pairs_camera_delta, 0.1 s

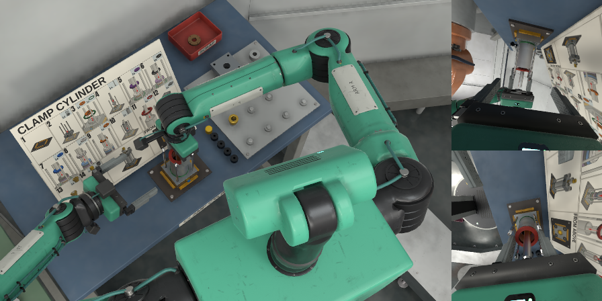R -120 7 1445, -4 42 91, -63 -71 31, 49. L -218 61 1397, 72 -50 49, -67 -68 29, 110. Base. Camera 1436, 4 -42 -91

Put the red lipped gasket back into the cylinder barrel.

R: position x=+0 y=-1 z=+2 grip=-2 | L: position x=+0 y=+0 z=+0 | base forward=+0 left=+0 turn_left=+0.0
